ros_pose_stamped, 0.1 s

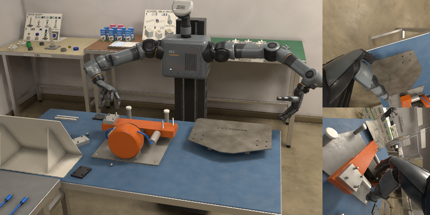R 639 -274 182, 46 3 -89, -2 100 2, 76, tips 17 0 124, 28 93 125, 6 93 125, -13 40 67. L 433 580 161, 41 -87 -26, 10 -24 97, 96, tips 17 13 122, 29 -106 123, 6 -107 125, -18 -107 121. Base. Camera 2290 512 990, -87 -26 -41, -28 96 -3
right_pose: {position: {x: 0.6386, y: -0.2737, z: 0.1818}, orientation: {x: -0.008, y: 0.972, z: 0.014, w: 0.235}}
right_gripper: {position: 0.0763}
right_thumb: {thumb_x: 0.0167, thumb_y: 0.0002, thumb_z: 0.1238}
right_index: {index_x: 0.0278, index_y: 0.0927, index_z: 0.1247}
right_middle: {middle_x: 0.0056, middle_y: 0.0932, middle_z: 0.1249}
right_ring: {ring_x: -0.0131, ring_y: 0.0402, ring_z: 0.0667}
left_pose: {position: {x: 0.4335, y: 0.5801, z: 0.1613}, orientation: {x: 0.775, y: 0.169, z: 0.135, w: 0.594}}
left_gripper: {position: 0.0960}
left_thumb: {thumb_x: 0.0170, thumb_y: 0.0127, thumb_z: 0.1219}
left_index: {index_x: 0.0291, index_y: -0.1060, index_z: 0.1235}
left_middle: {middle_x: 0.0056, middle_y: -0.1070, middle_z: 0.1246}
left_ring: {ring_x: -0.0180, ring_y: -0.1070, ring_z: 0.1210}
base: {forward: 0.0000, left: 0.0000, turn_left: 0.000}

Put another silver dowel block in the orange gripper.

right_pose: {position: {x: 0.6417, y: -0.2736, z: 0.1793}, orientation: {x: -0.008, y: 0.973, z: 0.015, w: 0.232}}
right_thumb: {thumb_x: 0.0168, thumb_y: -0.0002, thumb_z: 0.1237}
right_index: {index_x: 0.0281, index_y: 0.0925, index_z: 0.1247}
right_middle: {middle_x: 0.0056, middle_y: 0.0934, middle_z: 0.1249}
right_ring: {ring_x: -0.0133, ring_y: 0.0402, ring_z: 0.0659}
left_pose: {position: {x: 0.4365, y: 0.5798, z: 0.1598}, orientation: {x: 0.775, y: 0.170, z: 0.133, w: 0.593}}
left_thumb: {thumb_x: 0.0168, thumb_y: 0.0126, thumb_z: 0.1220}
left_index: {index_x: 0.0291, index_y: -0.1059, index_z: 0.1235}
left_middle: {middle_x: 0.0056, middle_y: -0.1069, middle_z: 0.1246}
base: {forward: 0.0490, left: 0.0000, turn_left: -0.002}
